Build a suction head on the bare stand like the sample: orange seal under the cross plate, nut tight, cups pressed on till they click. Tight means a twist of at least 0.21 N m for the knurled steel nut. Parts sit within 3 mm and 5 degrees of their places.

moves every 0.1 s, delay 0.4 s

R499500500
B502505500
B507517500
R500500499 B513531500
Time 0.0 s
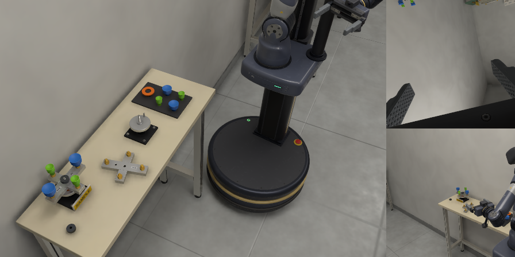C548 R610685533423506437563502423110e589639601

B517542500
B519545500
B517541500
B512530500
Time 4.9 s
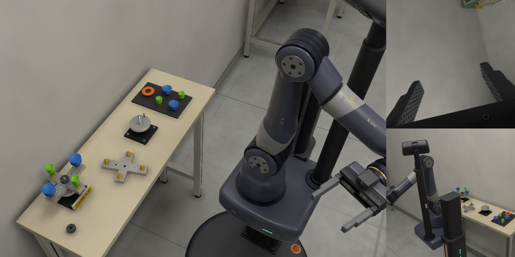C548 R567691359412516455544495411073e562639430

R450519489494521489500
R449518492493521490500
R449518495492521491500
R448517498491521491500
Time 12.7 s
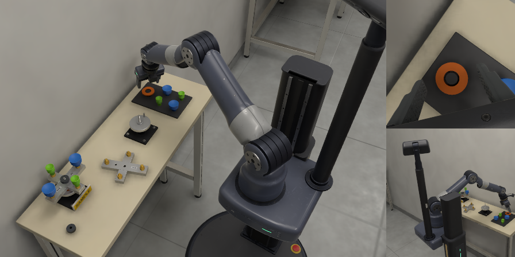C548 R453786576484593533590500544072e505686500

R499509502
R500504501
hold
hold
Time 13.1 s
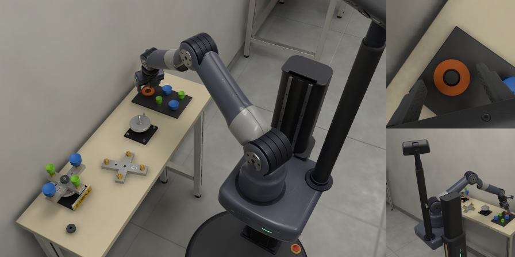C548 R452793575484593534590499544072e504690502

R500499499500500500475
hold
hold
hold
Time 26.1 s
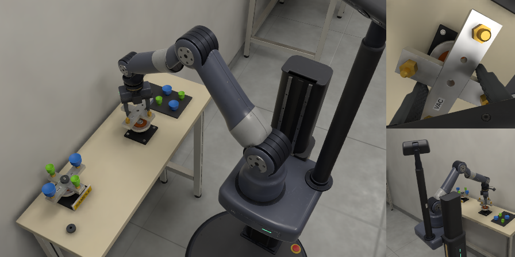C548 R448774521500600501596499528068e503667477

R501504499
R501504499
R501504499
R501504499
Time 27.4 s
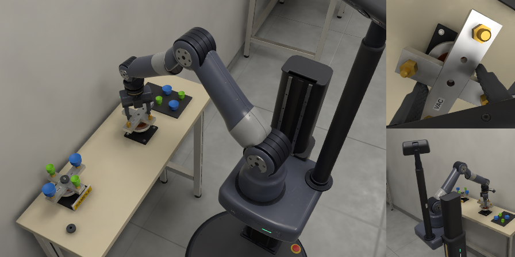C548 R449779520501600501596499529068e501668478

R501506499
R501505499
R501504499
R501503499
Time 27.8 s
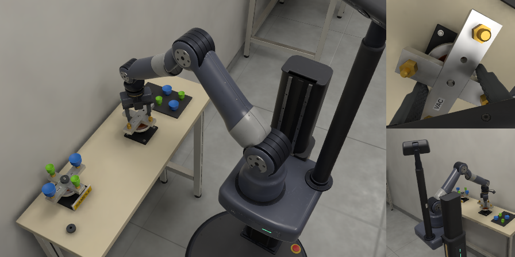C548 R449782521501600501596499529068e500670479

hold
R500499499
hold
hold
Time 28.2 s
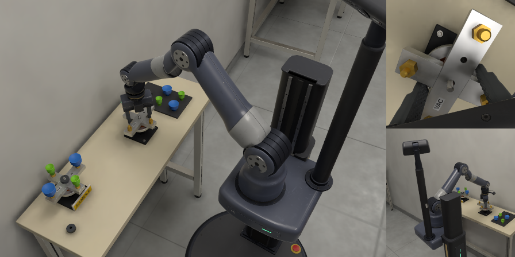C548 R449784521501600501596499529068e499671480

hold
R501500499500500500512
hold
hold
hold
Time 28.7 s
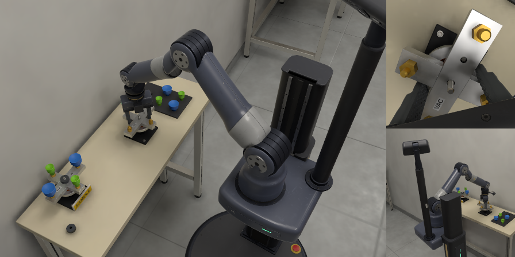C548 R449785521501600501596499529068e499671480

R501495499
R501488499
R501481499
R500475499
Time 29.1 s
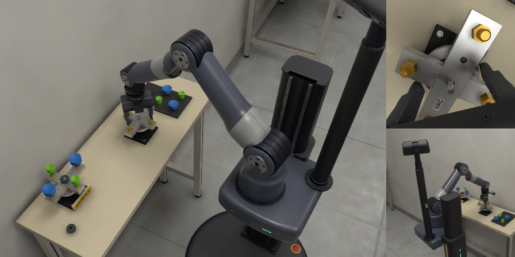C548 R449785521501600501596499529080e499671480

R497475492500496500466
R492481480500490500500
R486488467500483500500
R481492457500477500500
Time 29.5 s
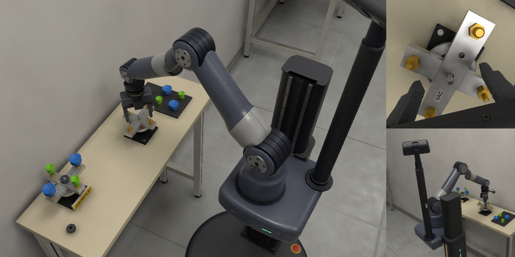C548 R449777520501600501596499529080e501668478

R479494451500473500500
R478494449499472500500
R479494450499473500500
R478494449500472501500
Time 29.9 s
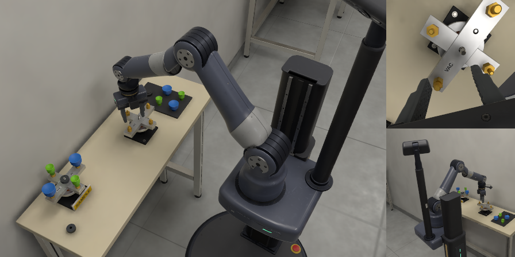C548 R443771508501600501586499551048e501664470

R478494448500472501500
R478494450499472500500
R478494450499472500500
R479495450499472500500
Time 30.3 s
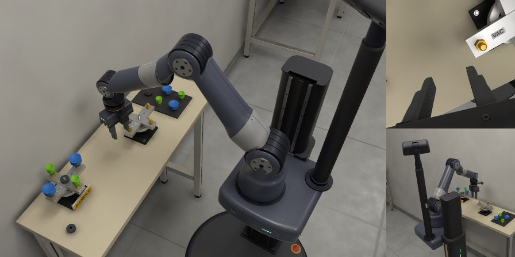C548 R433769486500600501557499582046e497662459

R479494449500472500500
R479494450500473500500
R479494450499472501500
R478495450499472501500
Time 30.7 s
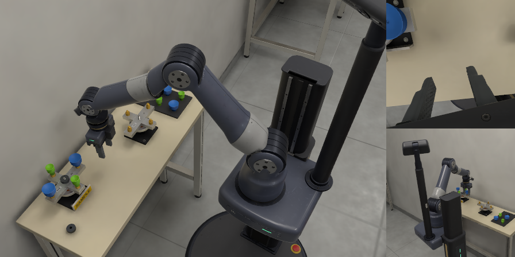C548 R423767464501600501518499598046e493663449

R478494450500472500500
R479494450500472500500
R480499452499473500500
R482507457499475500500
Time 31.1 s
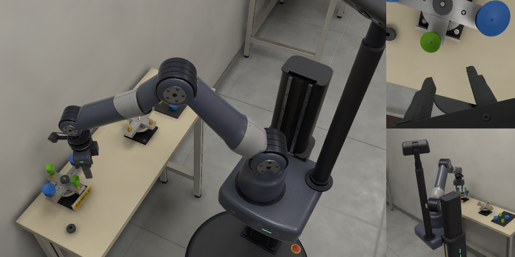C548 R413764442500600501476499597046e488667439

R485520465500475500500
R490536476500474501500
R494546485499474501500
R497548492499474501500
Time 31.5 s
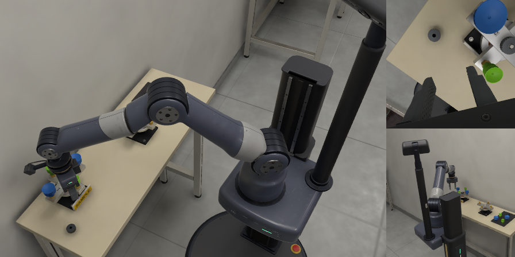C548 R404765421501600501439500579046e482675429

R499540497500479501500
R501528500500486500500
R501516500500492500500
hold
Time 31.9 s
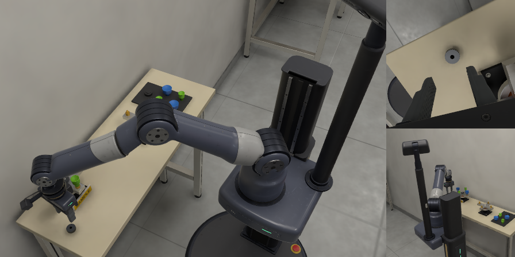C548 R400783413501600501413500549046e475687424

hold
hold
R501499501
hold
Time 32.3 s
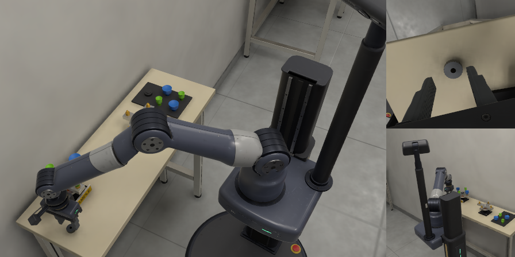C548 R400792413501600501407500536046e473692424

R501499502
R502499502
hold
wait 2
R499505501500499500500
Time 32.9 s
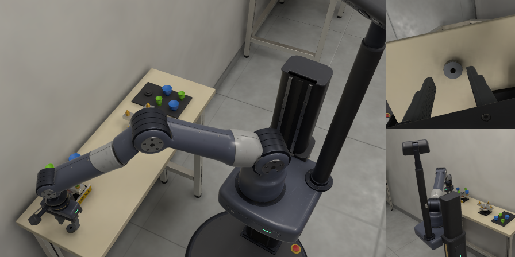C548 R400791414501600501407500536046e473691424

R498511502
R499515502
R500515501
R501514500
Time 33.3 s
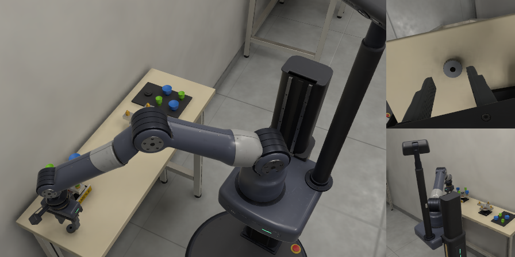C548 R400792414501600501407500536046e472692424

R501510500
R501505500
hold
hold
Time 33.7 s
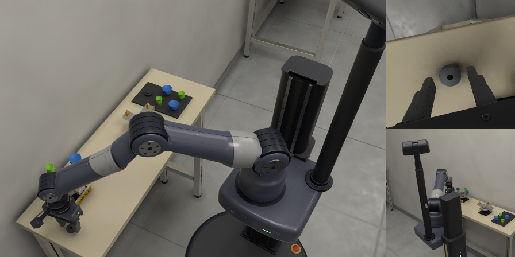C548 R399799414501600501407500535046e470696424

R501499501500500501460
R501499501500500501460
R501499500500500500460
hold
hold
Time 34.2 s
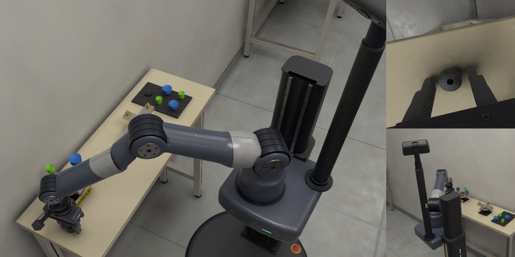C548 R399800414501600501407500535045e470697424

hold
hold
hold
hold
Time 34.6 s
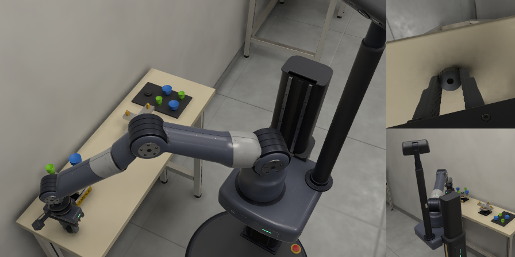C548 R399800414500600501407500535027e470697424

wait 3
R501492499
R501482500500499500500
R501467501500496500500
R502455503499494500500
R504447506499493500500
R506447510500492500500
R509451517500492500500
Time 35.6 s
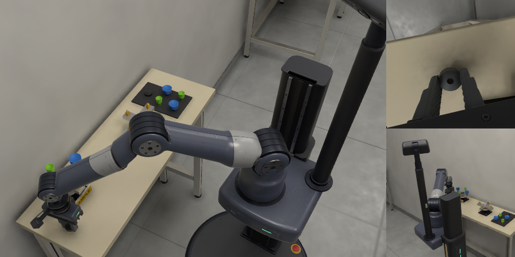C548 R399793414500600501406500533027e472693424

R512458526500493500500
R517473536500493500500
R520489543500493500500
R522498548500492500500
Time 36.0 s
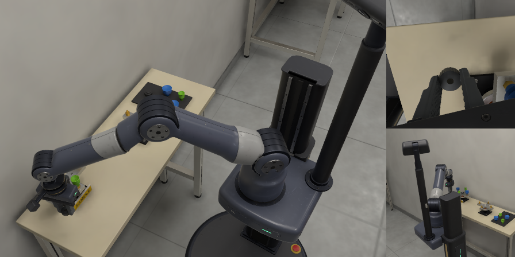C548 R402771419500600500402500522027e479679428

R523501549501492500500
R523502549501492500500
R524502550500492500500
R524503551500493500500
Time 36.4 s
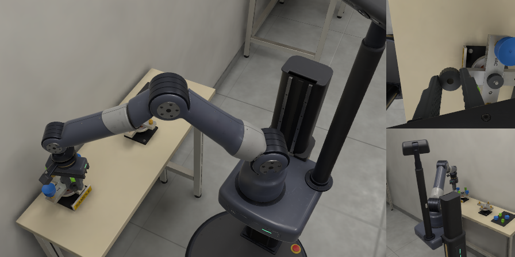C548 R410764436500600500401500511027e486669437

R523502549501493500500
R523502550501492500500
R523502550500492500500
R523503550500493500500
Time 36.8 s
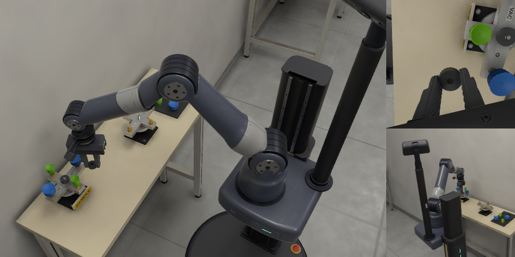C548 R420766458500600500400500499027e492664447

R523503550501492500500
R523502550501492500500
R524502549501493500500
R523503549501493500500
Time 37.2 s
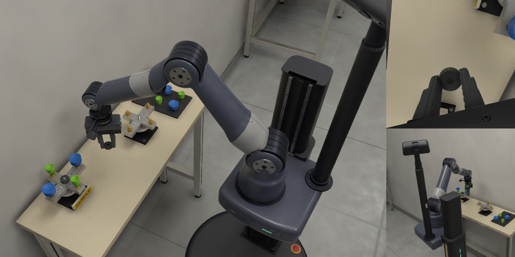C548 R430767480500600500401500488027e496662457

R523503548500492500500
R522505547500492500500
R519506542501493500500
R514509529501495500500
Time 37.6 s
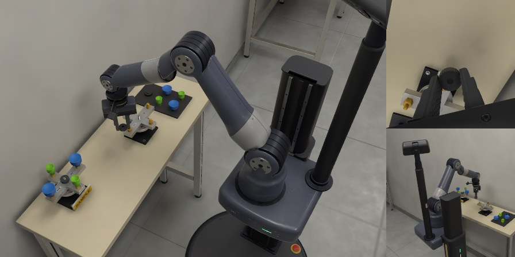C548 R440769502500600501403500476027e501662467

R508509515
R503506505501499500500
hold
R500499499500500500500
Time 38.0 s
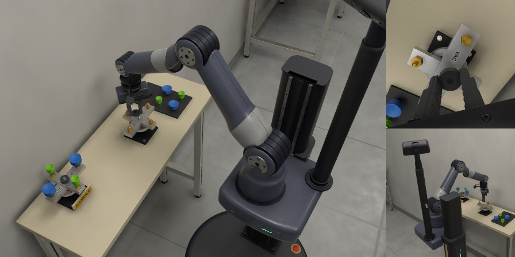C548 R448772520500600500406500466027e503665476

hold
hold
hold
hold
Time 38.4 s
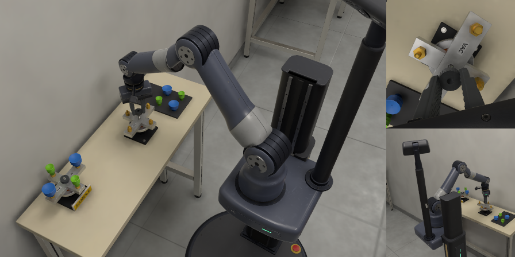C548 R449773521500600501406501465027e503666477

R500499498
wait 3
R501502499
R501504500
R501504500
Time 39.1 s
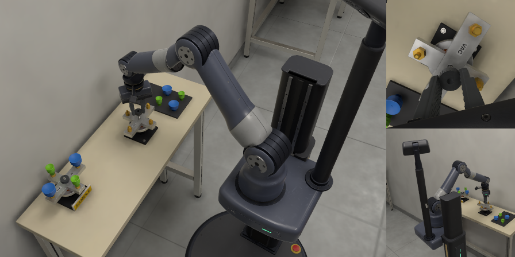C548 R449773521500600501406501465027e503666477

R500504499
R500505499
R501505499
R501505499
R501506499
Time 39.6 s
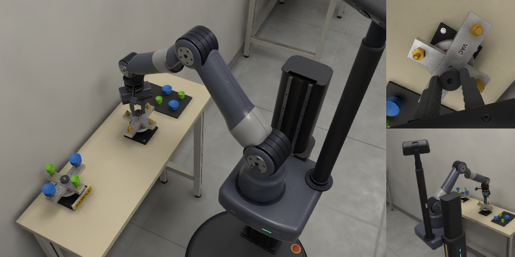C548 R449775521500600501406501465027e502667478

R500506499
R500504499
hold
R500501500
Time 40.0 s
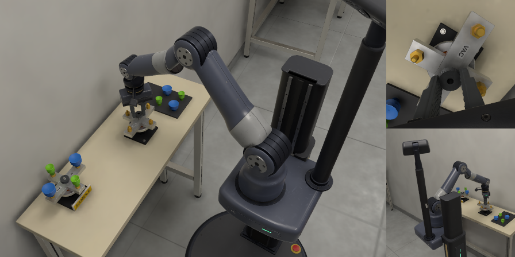C548 R449778521500600501406501465027e501668479

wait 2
R500501500500523500500
R500501500500546500500
R500501500500554500500
R500501500500556500500
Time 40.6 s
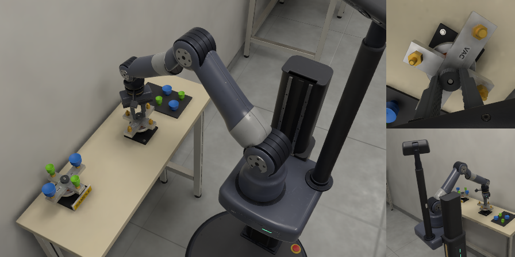C548 R449779521501600501406501465026e501669479

R500501500500557500500
R500501500500557500500
R500501500500556500500
R500501500500556500500
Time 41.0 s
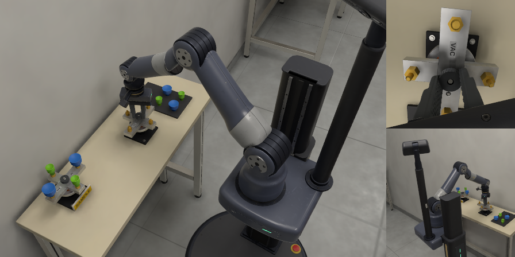C548 R449779521501600501404500528026e501669479

R500501500500555500500
R500501500500556500500
R500501500500556500500
R500501500500556500500
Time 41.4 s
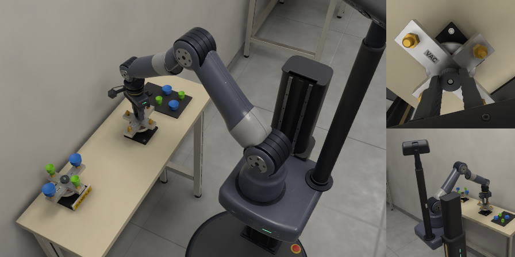C548 R449779521500600501457500590026e501669479

R500501500500556500500
R500501500500557500500
R500501501500557500500
R500501501500555500500
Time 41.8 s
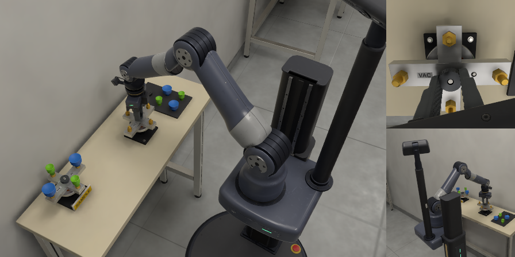C548 R449779521501600501538499593026e501669479

R500501501500556500500
R500501501500556500500
R500500501500556500500
R500500501500557500500
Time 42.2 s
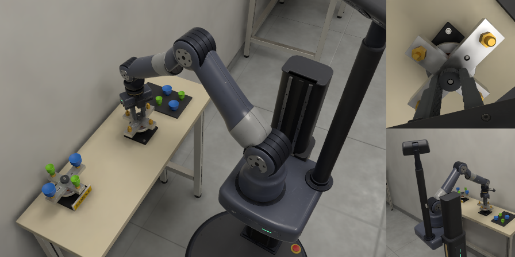C548 R449779521501600501594499534026e501669479

R500500501500556500500
R500500501500556500500
R501500501500556500500
R501500501500557500500
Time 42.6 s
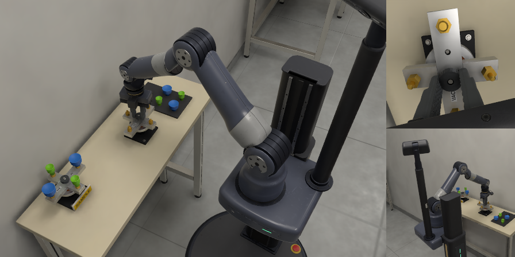C548 R449779521501600501588500453026e501669479

R501500500500557500500
R501500500500553500500
R501500500500533500500
hold
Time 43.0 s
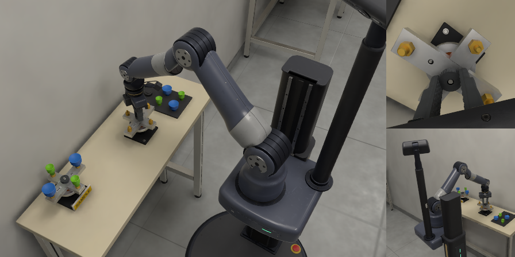C548 R449779521501600501525501403026e501669479

hold
hold
R501500500500500500512
hold
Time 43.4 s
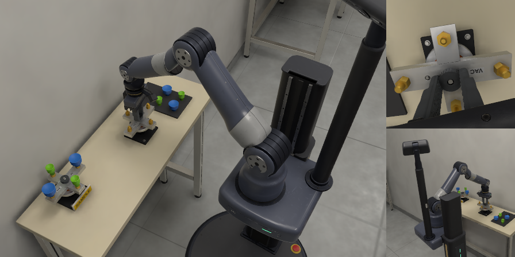C548 R449779521500600501465501406026e501669479

hold
hold
R500500499500498500500
R501500499500494500500
